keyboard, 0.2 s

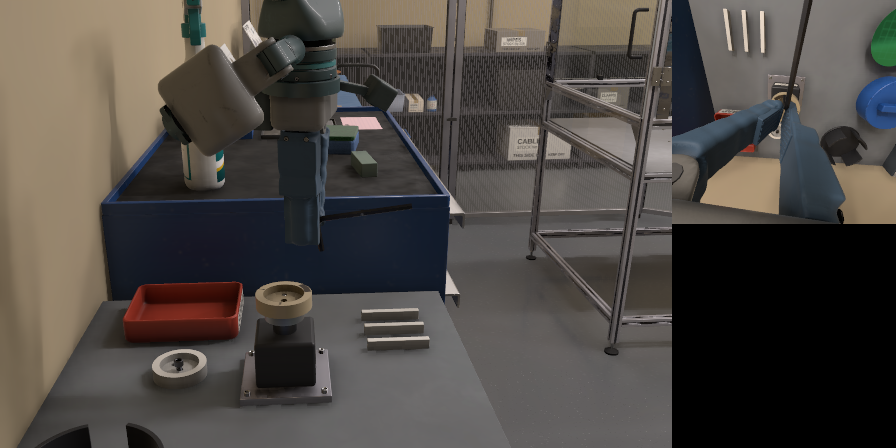R -32 227 613, -1 100 3, -17 3 -98, 3. Camera 392, 0 34 94, 100 0 0

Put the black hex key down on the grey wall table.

> d23 r2 i2 e18 x3
